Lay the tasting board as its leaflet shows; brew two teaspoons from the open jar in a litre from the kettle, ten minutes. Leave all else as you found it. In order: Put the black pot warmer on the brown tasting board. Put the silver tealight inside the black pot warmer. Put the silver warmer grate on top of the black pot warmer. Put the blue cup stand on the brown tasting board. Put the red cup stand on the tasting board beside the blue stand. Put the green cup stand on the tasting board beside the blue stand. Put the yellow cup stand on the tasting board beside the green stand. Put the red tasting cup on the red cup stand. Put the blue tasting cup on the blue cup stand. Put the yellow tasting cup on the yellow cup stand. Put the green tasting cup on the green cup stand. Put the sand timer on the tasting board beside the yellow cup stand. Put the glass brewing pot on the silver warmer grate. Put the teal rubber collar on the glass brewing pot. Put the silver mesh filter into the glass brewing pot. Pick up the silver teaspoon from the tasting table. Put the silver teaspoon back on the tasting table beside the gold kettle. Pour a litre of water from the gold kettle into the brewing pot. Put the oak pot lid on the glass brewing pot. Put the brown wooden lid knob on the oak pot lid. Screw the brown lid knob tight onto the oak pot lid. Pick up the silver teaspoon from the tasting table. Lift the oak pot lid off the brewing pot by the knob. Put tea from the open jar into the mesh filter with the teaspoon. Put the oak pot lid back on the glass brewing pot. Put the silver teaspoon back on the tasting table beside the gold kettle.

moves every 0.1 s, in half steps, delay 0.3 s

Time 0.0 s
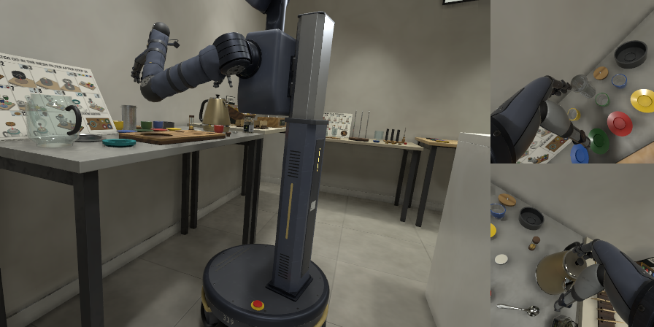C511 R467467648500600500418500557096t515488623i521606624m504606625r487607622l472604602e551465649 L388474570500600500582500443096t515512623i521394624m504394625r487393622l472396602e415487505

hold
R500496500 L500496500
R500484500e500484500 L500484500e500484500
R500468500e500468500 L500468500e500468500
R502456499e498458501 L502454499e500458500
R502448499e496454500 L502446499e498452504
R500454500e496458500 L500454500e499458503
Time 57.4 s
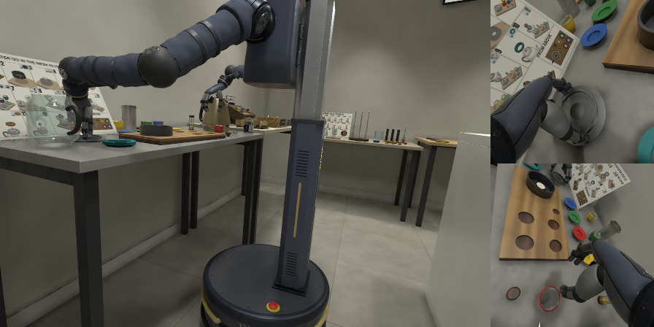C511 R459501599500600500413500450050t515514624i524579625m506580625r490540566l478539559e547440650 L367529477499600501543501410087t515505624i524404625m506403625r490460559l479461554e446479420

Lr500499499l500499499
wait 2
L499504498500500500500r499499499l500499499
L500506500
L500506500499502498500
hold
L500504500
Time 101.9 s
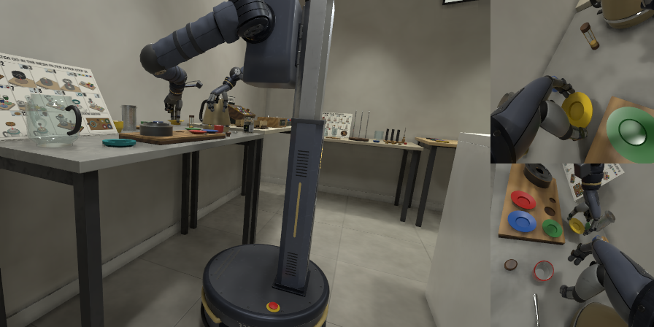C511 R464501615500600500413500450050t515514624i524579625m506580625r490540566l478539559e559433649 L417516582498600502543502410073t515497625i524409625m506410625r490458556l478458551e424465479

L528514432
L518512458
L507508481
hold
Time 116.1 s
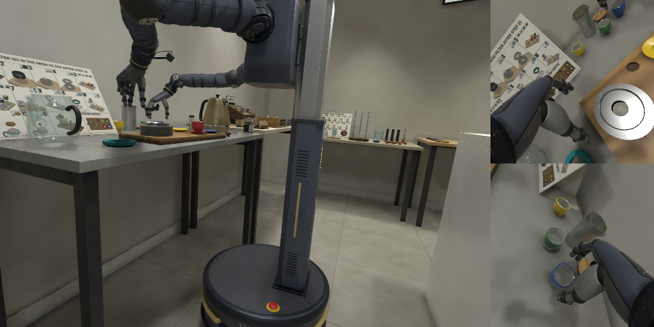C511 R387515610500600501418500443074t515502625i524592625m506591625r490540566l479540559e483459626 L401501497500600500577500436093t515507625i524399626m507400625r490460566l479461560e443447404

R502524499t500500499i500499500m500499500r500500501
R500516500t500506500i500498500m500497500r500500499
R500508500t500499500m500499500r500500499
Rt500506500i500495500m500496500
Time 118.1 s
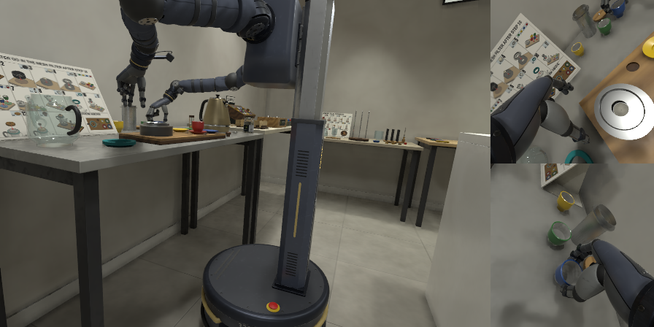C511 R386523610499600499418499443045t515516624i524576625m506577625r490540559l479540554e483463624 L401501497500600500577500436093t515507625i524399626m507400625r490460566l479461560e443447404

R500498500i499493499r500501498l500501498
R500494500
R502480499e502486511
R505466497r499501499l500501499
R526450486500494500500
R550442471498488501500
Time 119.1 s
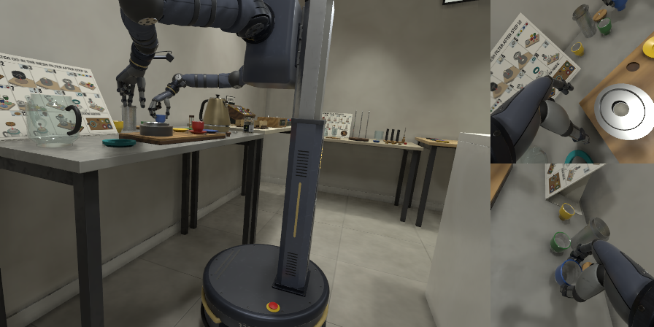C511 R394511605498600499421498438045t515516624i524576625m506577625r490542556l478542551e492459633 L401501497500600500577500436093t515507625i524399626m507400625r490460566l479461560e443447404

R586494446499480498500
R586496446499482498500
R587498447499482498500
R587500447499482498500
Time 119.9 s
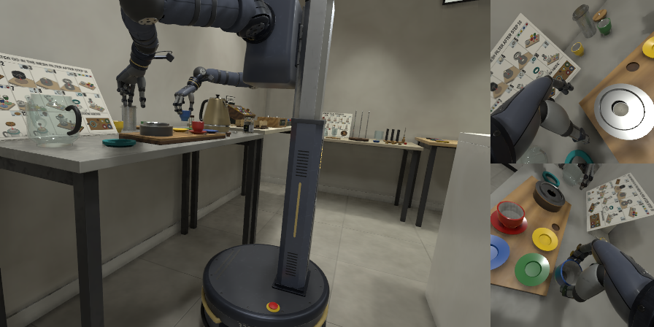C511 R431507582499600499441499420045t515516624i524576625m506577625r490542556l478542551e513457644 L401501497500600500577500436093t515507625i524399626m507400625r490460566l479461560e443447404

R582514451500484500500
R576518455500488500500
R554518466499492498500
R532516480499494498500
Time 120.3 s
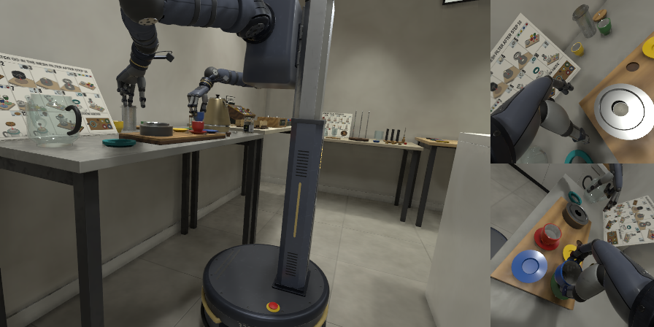C511 R448508572499600498451498413045t515516624i524576625m506577625r490542556l478542551e519457646 L401501497500600500577500436093t515507625i524399626m507400625r490460566l479461560e443447404

R515510490
hold
hold
hold
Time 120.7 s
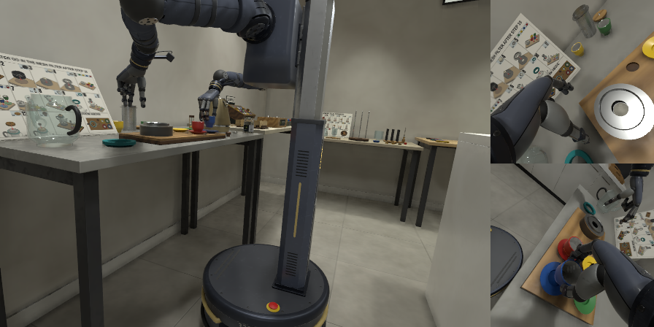C511 R461512564499600499458498409045t515516624i524576625m506577625r490542556l478542551e523459646 L401501497500600500577500436093t515507625i524399626m507400625r490460566l479461560e443447404

R500502500
R500506500
R501512502
R501516502
R501518502
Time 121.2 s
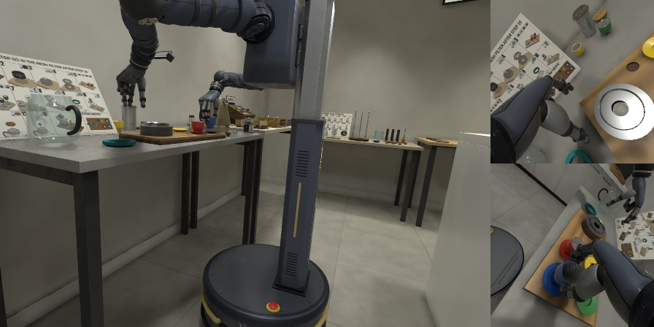C511 R461512564499600498458498409045t515516624i524576625m506577625r490542556l478542551e523459646 L401501497500600500577500436093t515507625i524399626m507400625r490460566l479461560e443447404

R500516500
R500510500
R500506500
hold
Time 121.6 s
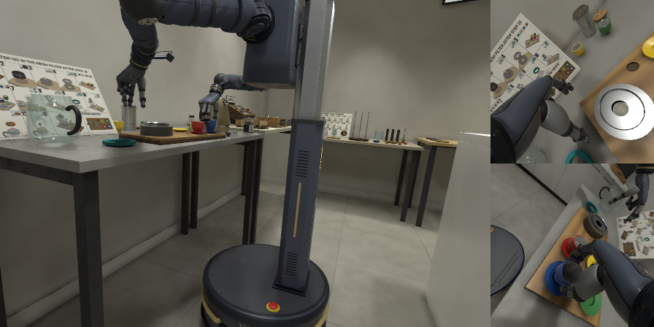C511 R461516564500600498458498409045t515516624i524576625m506577625r490542556l478542551e523461645 L401501497500600500577500436093t515507625i524399626m507400625r490460566l479461560e443447404

hold
Rt501511499i499495500m500494499 L499484503
Rt500504500i500498500m500498500 L496466505t500496501i500502501m500502500r500500499l500500499
R500498500t500499500i500501500m500501500 L492438510t500499500i500502500m500501500r499500500l501500500e487476506
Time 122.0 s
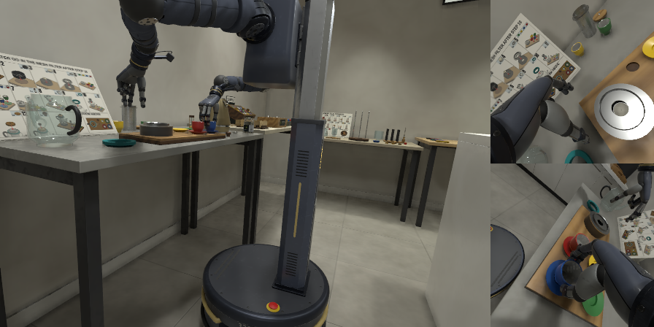C511 R461517564500600498458498409045t515516624i524576625m506577625r490542556l478542551e524461645 L401501497500600500577500436093t515507625i524399626m507400625r490460566l479461560e443447404

R500496500t500498500i500502500m500502500 L490416514t500497500m500502500
R500482500t500497500i500503500m500503500 L483404522500502500500t499500499i500500499r500500501l500500501
R502466499t500496500i500504500m500504500 L478406533t499499500i500498499m500502500
R502462499t500491500i500510500m500509500r500500503l500499504 L468414546500502500500i500496498
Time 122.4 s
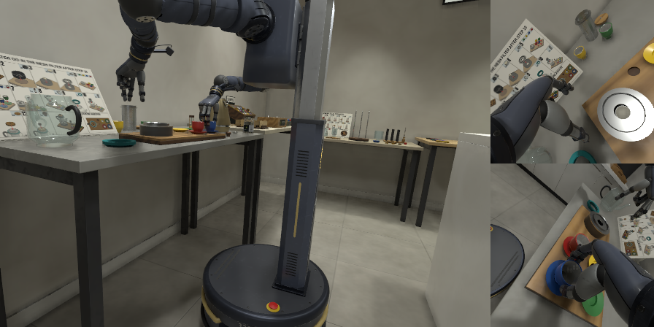C511 R461517564500600498458498409048t515514624i524577626m506578626r490542556l478542551e523461645 L400491498500600500577500436089t516505625i524402627m507401625r490460566l479461559e440443405

R499464503t500493500m500508500r500499504l500499503 L458426557500504500500t500498500m500503500
R497472511500504500500r500498507l501498505 L449444570m500502500
R499482522500512500500r500500504l500500503 L443460578500502500500t500498499i501496498m500502500
R498482542500522500500r500500503l500501503 L441478582t500499500i501493498r500500499l500500499e456488587
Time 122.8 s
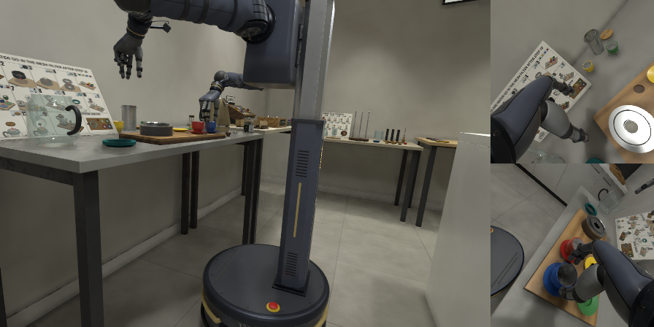C511 R461510564499600498458498409062t515508625i524585626m506585626r490542558l478541553e523458646 L394471507500600500576500435085t515504625i523405627m506403625r490460566l479461560e430440416

R497478559500528500500r500500502l500500502 L439492583t500494501i500496499m500504500r500500498l500500498e463490587
R496480564502532499500r500500502 L438502586501502502500t500499500i500499498m500502500r500500499l501500500e468494591
R496484564502536499500r500500502e549466510 L437510584t500499500i500497499m500501500
R496486564500536500500l501500501 L440526581501502502500t500496500m500502500l500500499
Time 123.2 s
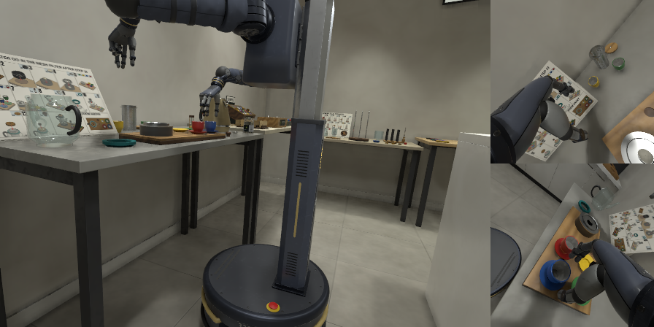C511 R461505571499600499447499415068t515505624i524588626m506588625r490541563l478541557e531452649 L381463524501600500575499433082t515501625i524403627m506405625r490460566l478461560e420437436

R494488563500534500500r500499501 L444542576t500499500i500502499m500501500r500500501l500500501
R496492561502534499500r500499501 L452564566i500503500l500500501
R495494560502530499500l500499501 L457578555501502502500i500503500l500500501
R497500547500522500500 L466594540i500503500
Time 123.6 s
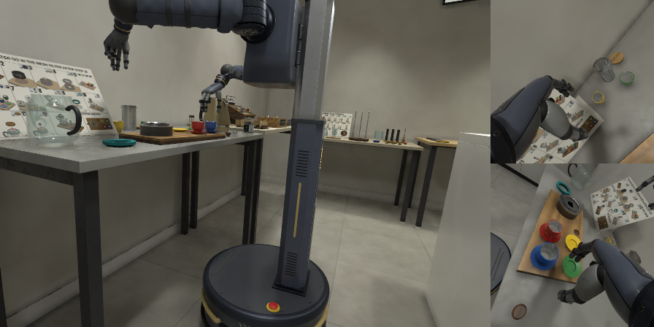C511 R460502585499600499427499432068t515505624i524588626m506588625r490541565l478540558e541445650 L368467542501600500573499432078t515497625i523400626m506408625r490460565l479461559e415437456

R499504532500514500500 L476600529502502503500
R500502514502508499500 L484606520
R499500503 L489606512t500498500i500499500m500502500
L490604511501502502500t500493500i500501500m500504499r500500498l500500498
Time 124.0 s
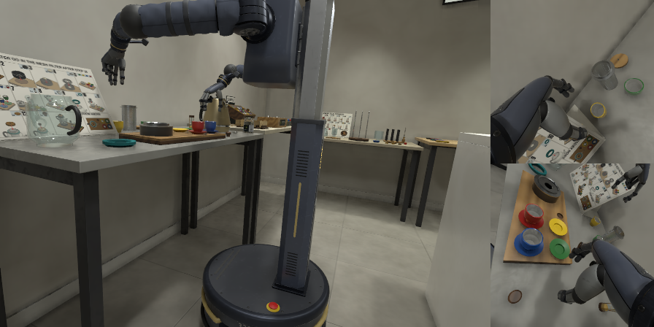C511 R459501597500600499415499448068t515505624i524588626m506588625r490540566l478539559e547441650 L359484554502600500572499431076t515498625i523406626m506408625r490460566l479461560e416446468

L490596511t500501500i500499500m500501500r500500499l500500499e512536530
L494572509i500502499m500498500r500500501
L496544505r500500501l501500501
L498520501
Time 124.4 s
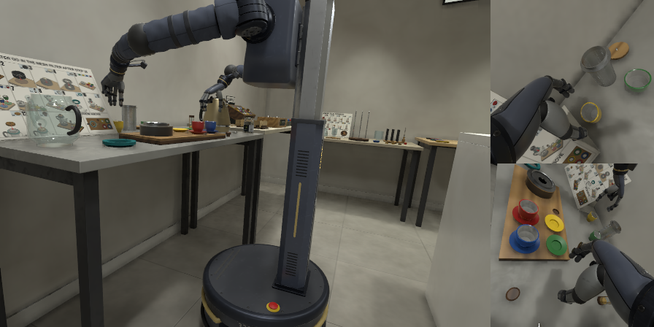C511 R459501598500600500413500450068t515505624i524588626m506588625r490540566l478539559e547441650 L357504557501600500572500430072t515496625i523406626m506410625r490460566l478461560e419454473

hold
hold
L500508500t500499499i501501500m500501500
L500516500t500498500i500504501m500502500l500500499
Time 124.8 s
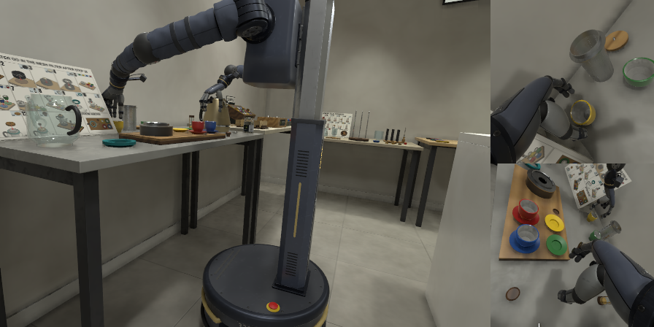C511 R459501598500600500413500450068t515505624i524588626m506588625r490540566l478539559e547442650 L356515558500600500571500430075t515498625i523408625m506408625r490460566l479461560e420458477

L502526499t500499500m500503500l499500500
L502532499499500503500t500498500m500501500l499500500
L500528500t500493500i500504500m500503500r500500499l500500499
L500518500501500502500t500496500i500502500m500503500r499500500l501500500
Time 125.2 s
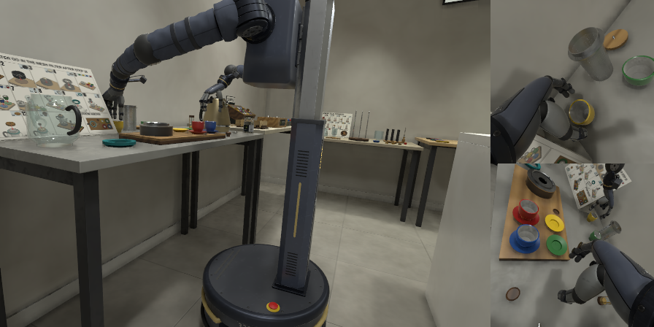C511 R459501598500600500413500450068t515505624i524588626m506588625r490540566l478539559e547442650 L356518558500600500571500430072t515497624i524411625m506409625r490460566l479461559e421459478

L500508500t500496500m500504500r500500499l501500500
Lt500501500i500499500m500501500r500500501
Lt500501500
Lt500497500i500503500m500504500
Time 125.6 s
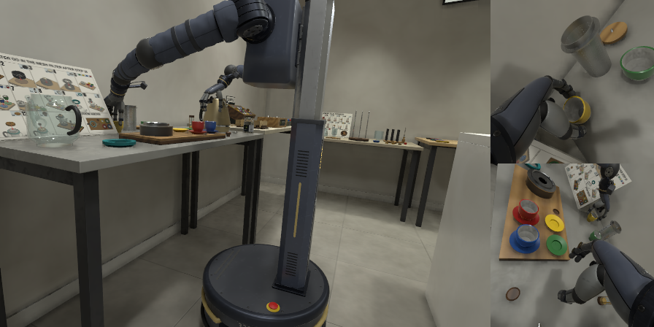C511 R459501598500600500413500450068t515505624i524588626m506588625r490540566l478539559e547442650 L356523558499600501571501430064t515492625i523414626m506413625r490460566l479461559e422461478

Lt500489500i500511500m500512500
Lm500512500
Lt500499500i500500499m500501500
Lt500494499i500501499m500501499r500500498l500500499
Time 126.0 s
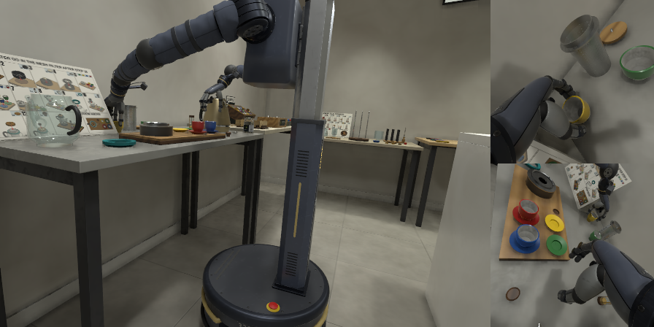C511 R459501598500600500413500450068t515505624i524588626m506588625r490540566l478539559e547442650 L356523558499600501571501430056t515489625i523418626m506418625r490460566l479461559e422461478

Lt501488498i500504499m500504498r500500497l500500497
Lt501485498i500507500m500507499l501500497
Lt501488498m500507499r500500497
Lt501487498i499508499m500509499r500500497l501499498
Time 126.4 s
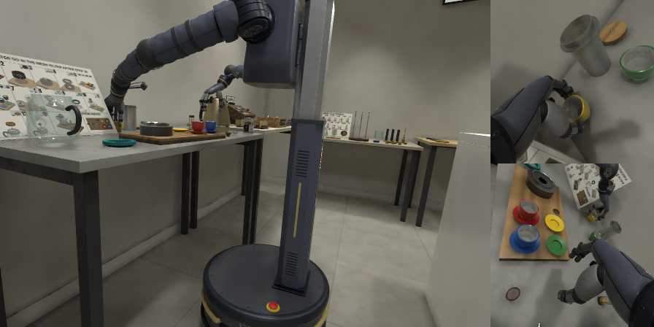C511 R459501598500600500413500450068t515505624i524588626m506588625r490540566l478539559e547442650 L356523558499600501571501430048t515484624i523421625m506422625r490460565l479461559e422461478

Lt500486498l501500498
Lr500500497l500500498
Ll500500498
hold
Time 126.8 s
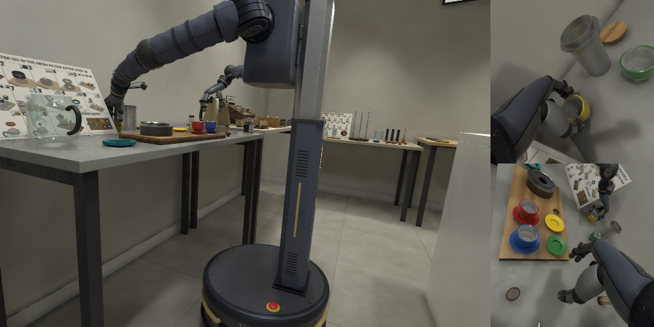C511 R459501598500600500413500450068t515505624i524588626m506588625r490540566l478539559e547442650 L356523558499600501571501430046t515483624i524422625m506423625r490460561l479460555e422461478

Lr500499497l500499498
hold
hold
L500498500
L500494500t501485498r499499499l500499499
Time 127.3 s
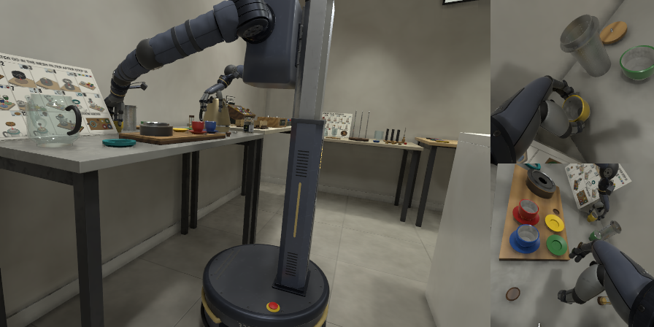C511 R459501598500600500413500450068t515505624i524588626m506588625r490540566l478539559e547442650 L356523558499600501571501430046t515483624i524423625m506423625r490460558l479460552e422461478

L503480501
L509464499
L537446498r500498499
L569440497e485480439
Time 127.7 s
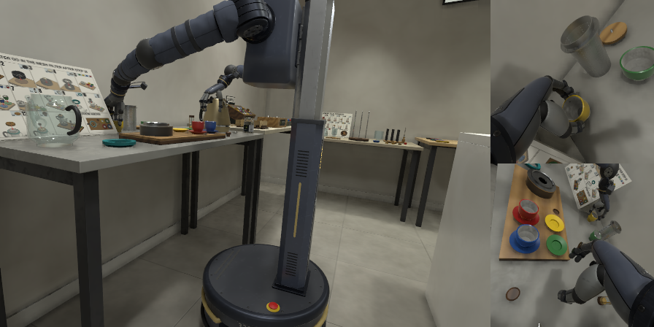C511 R459501598500600500413500450068t515505624i524588626m506588625r490540566l478539559e547442650 L356522558499600501571501430046t515484624i524423625m506423625r490459556l478459551e422461478

L593452494
L604470493
L608486496
L609494497
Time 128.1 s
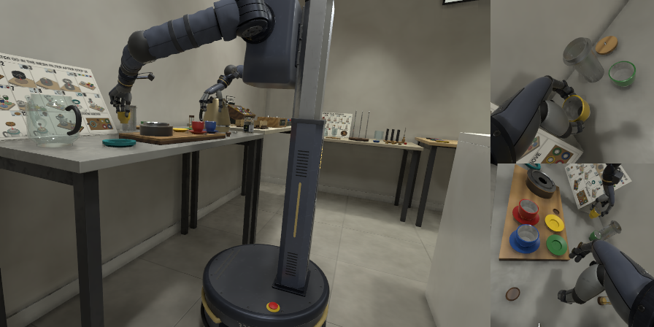C511 R459501598500600500414500450068t515505624i524588626m506588625r490540566l478539559e547442650 L369510558498600501571502430046t515483624i524423625m506423625r490457556l478459551e419458466

L611498496
L611500496499502498500e505512485
L611504496e505512492
L608506496e507518500
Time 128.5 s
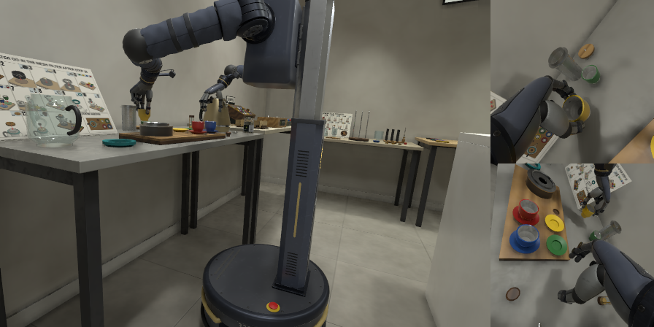C511 R459501598500600500413500450068t515505624i524588626m506588625r490540566l478539559e547442650 L393508557498600501571502430046t515483624i524423625m506423625r490457556l478459551e421461458

L606510495e511524507
L597516496e512526511
L572516497
L544516498
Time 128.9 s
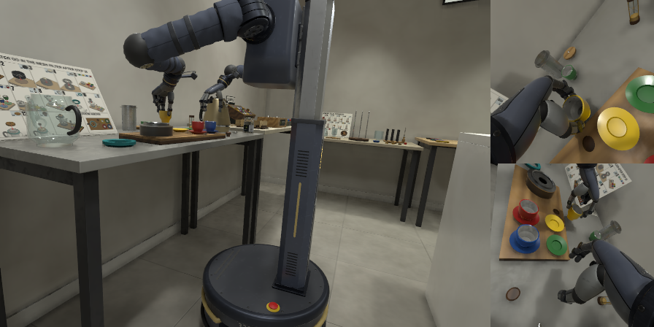C511 R459501598500600500413500450068t515505624i524588626m506588625r490540566l478539559e547442650 L417509556498600501571502430046t515483624i524423625m506423625r490457556l478459551e422465457

R500500500 L521510499
hold
hold
hold
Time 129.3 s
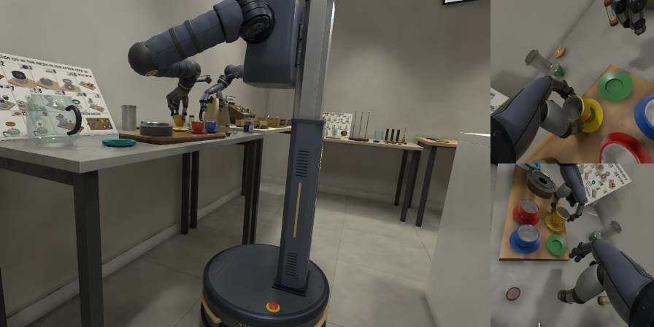C511 R459501598500600500413500450068t515505624i524588626m506588625r490540566l478539559e547442650 L428512555499600501571502429046t515483624i524423625m506423625r490457556l478459551e424469459

L500502500
L498506501
L499512498
L499516498
L499516498
L500514500
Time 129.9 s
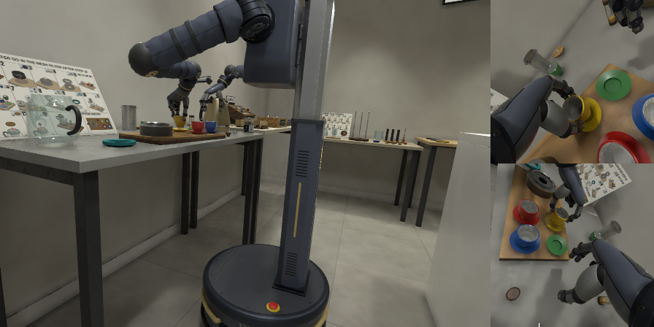C511 R459501598500600500413500450068t515505624i524588626m506588625r490540566l478539559e547442650 L428513556499600501571501429046t515483624i524423625m506423625r490457556l478459551e424469459

L500510500
L500506500
hold
hold
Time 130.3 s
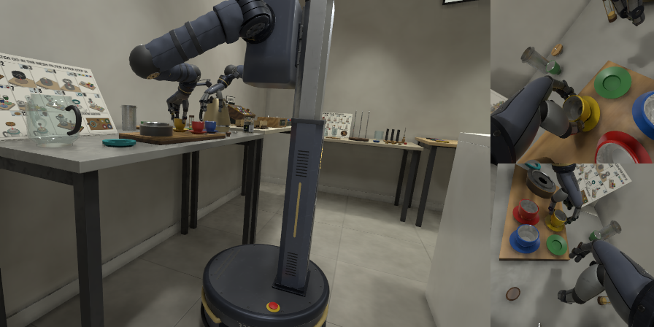C511 R459501598500600500413500450068t515505624i524588626m506588625r490540566l478539559e547442650 L428516555499600501571501429046t515483624i524423625m506423625r490457556l478459551e425471459

R492492498500504500500 Lt501489499i499505500m500505499
R479482497500512500500i500501500m500501500 Lt500496500i500502500m500502500
R458470493500522500500 Lt500501500i500499500m500499500
R440462491500530500500t500499500m500501500 L500496500t500502500i500498500m500498500
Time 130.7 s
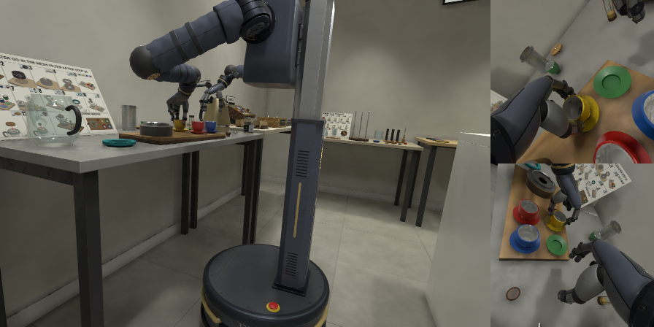C511 R459501598500600500413500450068t515505624i524588626m506588625r490540566l478539559e547442650 L428517555499600501571501429046t515484624i524423625m506424625r490457556l478459551e425471459

R427464489500534500500m500501500 L500482500t500503500i500497500m500497500
R424470489501536502500i500501500m500501500 L500466500t500504500i500496500m500496500
R427480489501538502500e415522489 L500460500t500509500i500491500m500490500r500502504l500500503
R430486490501538502500t500499500i500502500m500501500 L499462498i500493500r500501504l500501503e488478503
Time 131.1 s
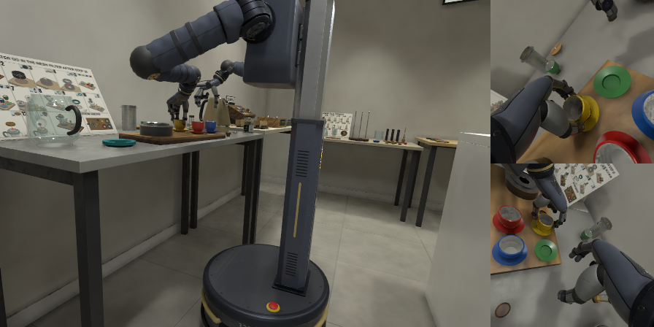C511 R450495597500600500407500464069t515505624i524589626m506589625r490540566l478539559e539445651 L428517555499600501571501429049t515486625i524421625m506422626r490457556l478459551e425471459

R429492488500536500500 L495472489500498500500r500502507l501502506e490478492
R426496488500536500500t500499500m500501500 L488480474r500500504l500501504
R422500488501536502500t500499500m500501500 L477476453500496500500r500500503l500500503
R420506486501536502500t500499500m500501500 L470466434500494500500r500500502l500500502
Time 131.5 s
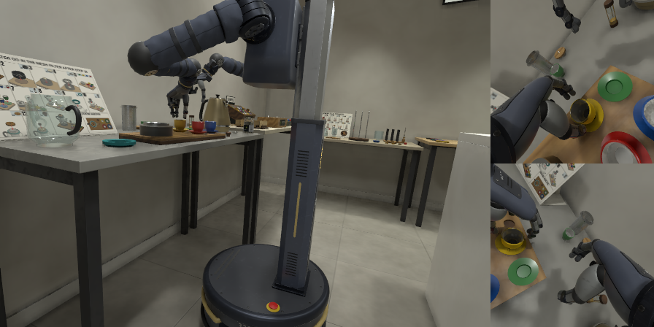C511 R432490594500600500400500495071t515504625i524590626m507590625r490540566l478539559e516452647 L427508555499600501571502429067t515494625i524412625m506412626r490458559l478459554e423466459

R422512485502536499500t500499500m500501500 L466462424499492498500r500500502
R423520487502536499500t500499500i500501500m500501500 L464462421499488498500
R427526489501536502500 L463464419499488498500r500500501l501500501
R433532490501536502500 L462464420500488500500r500501501e515462422
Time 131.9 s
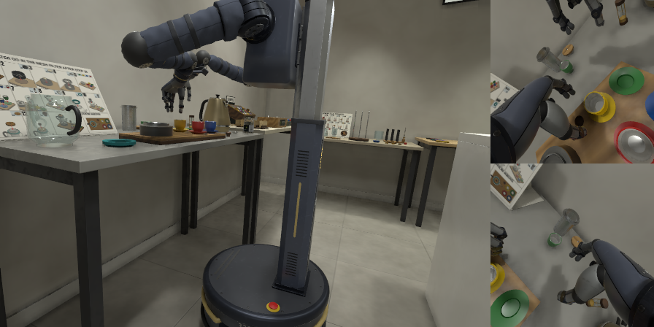C511 R415491592500600499403500522073t515503625i524591626m507591625r490540566l478539559e497456638 L422502544499600501574502432069t515495625i524412625m506411626r490459564l478460558e423462445

R437538490501536502500 L463462422500488500500e519458424
R440540491501538502500 L463462419499488498500r500501501l500501501
R443546491501538502500 L463464419499488498500
R445552492501536502500 L463466419499488498500
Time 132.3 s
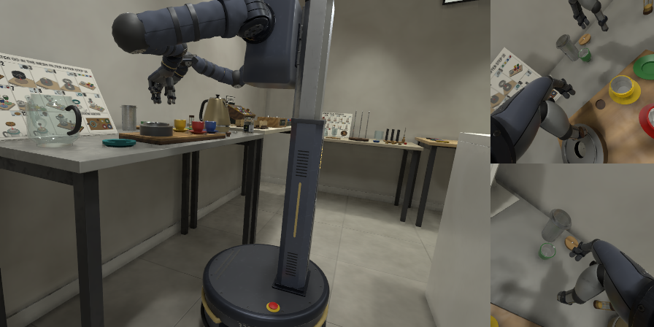C511 R399497589500600500413501548074t515502625i524592626m507592625r490540566l478539559e483460625 L414494526499600501580501439069t515495625i524412625m506411626r490459565l479460559e426454428

R448556493500534500500 L464470421500490500500
R452556495500532500500e459506431 L466476427500492500500
R465544496501524502500 L475486445
R477526498501516502500 L483496466500496500500
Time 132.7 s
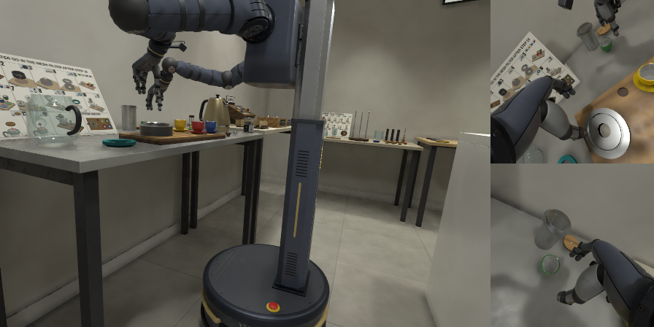C511 R387505587500600500427500569074t515502625i524592626m507592625r490540566l478539559e474463614 L407487510500600500584500446069t515495625i524412625m506411626r490460566l479461560e432448416

R491514501 L492500484
hold
hold
R500500500
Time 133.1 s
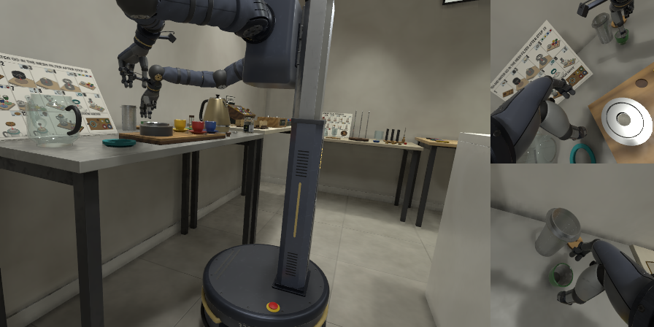C511 R379515586500600500442500582074t515502625i524592626m507592625r490540566l478539559e467464601 L401484497500600501587500450069t515495625i524412625m506411626r490460566l479461560e440444405

R500502500
R500508500t500504500i499498500m500498500r500500499
R501516502t500503500m500497500r501500500
R501526502i500499500m500498500r501500500
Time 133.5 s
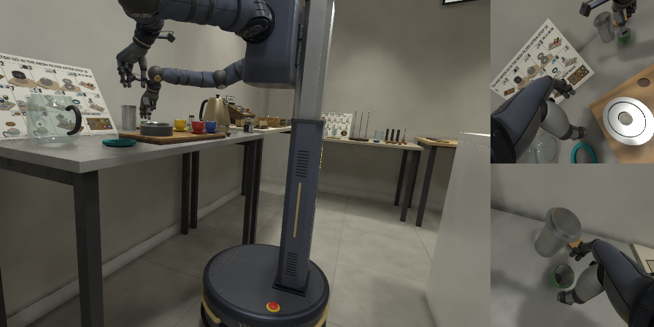C511 R379515586500600500442500582074t515502625i524592626m507592625r490540566l478539559e467464601 L401484497500600500587500450069t515495625i524412625m506411626r490460566l479461560e440444405

R500534500503500501500t500507500i500496500m500496500r500500498l501500498
R500528500t501500500i500501500m500499500r499500500l501500500
R500518500t500505500i500498500m500497500r499500500
R500510500t500499500i500498500m500499500r500500501l500500501
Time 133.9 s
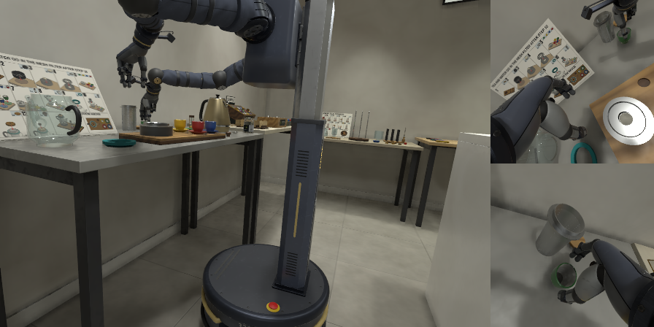C511 R379519586500600500442500582069t515505625i523590626m507589625r491540566l478539559e467466601 L401484497500600500587500450069t515495625i524412625m506411626r490460566l479461560e440444405

Rt500504500i500498500m500498500
Rt500498500i500498500m500500499
Rt500503500i500497500m500496500
Rt500510500i500489500m500488500
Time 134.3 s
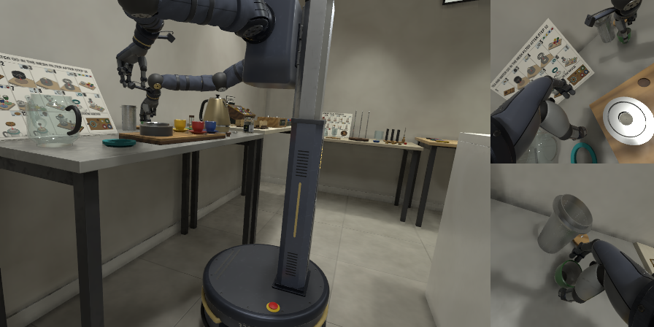C511 R379523586499600501442499582063t515509625i524588626m506586625r490540566l479539559e468467599 L401484497500600500587500450069t515495625i524412625m506411626r490460566l479461560e440444405

Ri500489500
Rt500501500i500499500m500499500
Rt500505499i500500499m500499499r500500499l500500499
Rt500511498i500497499m500496498r500500497l501500497
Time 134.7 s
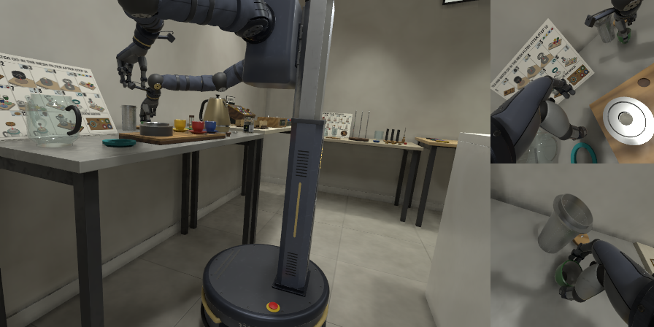C511 R379523586499600501442499582049t515514625i524580626m506579625r490540566l479539559e468467599 L401484497500600500587500450069t515495625i524412625m506411626r490460566l479461560e440444405

Rt501514498i499494500m500494499
Ri499495500m500494499r500500497l501501497
Rt500513498i499492499m500491498r500500497l501500497
Rt500513498m500490498l500500498
Rt500514498r500500497l500500498
